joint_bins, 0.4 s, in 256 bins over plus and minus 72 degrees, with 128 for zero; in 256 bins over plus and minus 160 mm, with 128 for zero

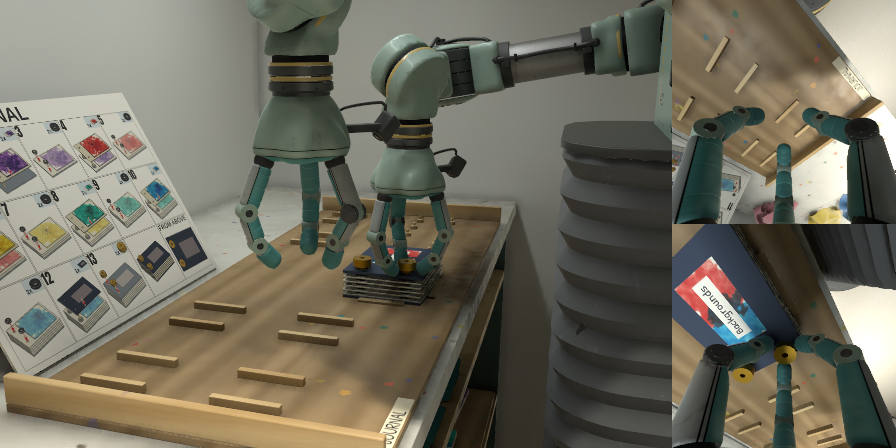R joints 80 6 -88 103 -138 114 123, 400 58 62, 0 0 -100, -45 89 0, 28, tips 0 -22 147, 19 11 147, -19 12 147. L joints 121 52 -129 113 -101 84 -169, 446 301 138, -1 0 -100, -95 30 1, 48, tips 0 32 147, 28 -16 146, -28 -16 147. Torso joints 330. Base. Camera 201 937 325, 31 -92 -23, -95 -32 0

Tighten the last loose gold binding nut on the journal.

138 127 116 128 143 111 55 54 128 127 128 128 128 128 128 128 128 128 128 128 128 128 128 128 85 128 128 128 128 128 128 128 128 128 128 128 128 128
